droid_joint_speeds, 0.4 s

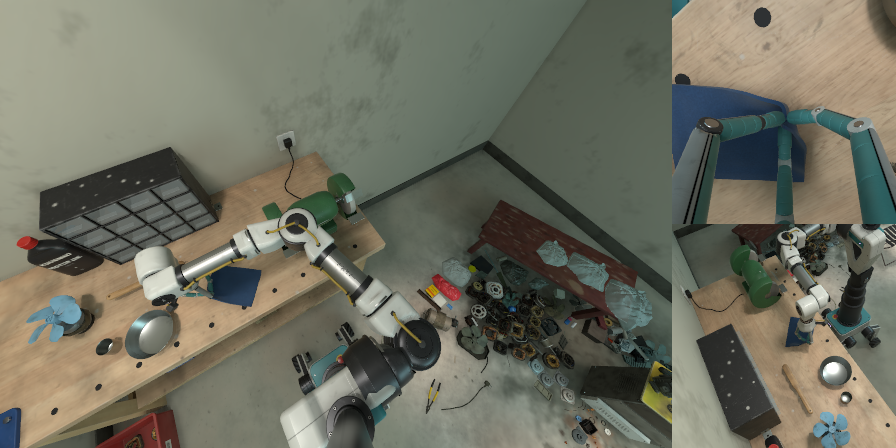R joints 104 -10 -93 80 99 -88 64, 526 248 920, 0 0 -100, 91 42 0, 3, tips 0 -5 200, 8 6 200, -7 5 200. Torso joints 280. Camera 118 -35 1788, 42 -25 -87, -52 -85 0

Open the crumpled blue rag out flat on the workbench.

[-0.01, 0.01, 0.00, 0.01, -0.01, 0.01, 0.00, 0.88, 0.000, 0.000, 0.000, 0.000, 0.000, 0.000, 0.000, 0.000, 0.000, 0.000]
